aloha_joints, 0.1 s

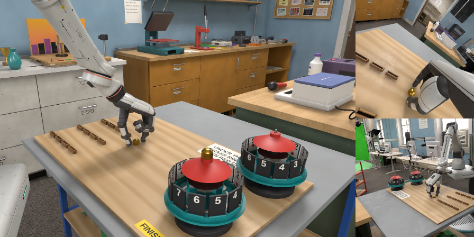R joints -50 30 112 -79 21 93, 495 447 34, -1 0 -100, 94 33 -1, 20, tips 21 37 176, 22 96 178, 9 62 105, -14 57 94, -30 55 85. Torso joints 518. Base. Camera 335 -515 465, 29 89 -34, 95 -31 2
[-0.877, 0.526, 1.948, -1.373, 0.375, 1.615, 0.15, 0.021, 0.037, 0.176, 0.022, 0.096, 0.178, 0.009, 0.062, 0.105, -0.014, 0.057, 0.094, -0.030, 0.055, 0.085, 0.518, 0.000, 0.000, 0.000]

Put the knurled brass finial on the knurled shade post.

[-0.877, 0.526, 1.948, -1.371, 0.375, 1.613, 0.10, 0.021, 0.041, 0.176, 0.022, 0.091, 0.178, 0.009, 0.062, 0.105, -0.014, 0.057, 0.094, -0.031, 0.055, 0.084, 0.518, 0.000, 0.000, 0.000]
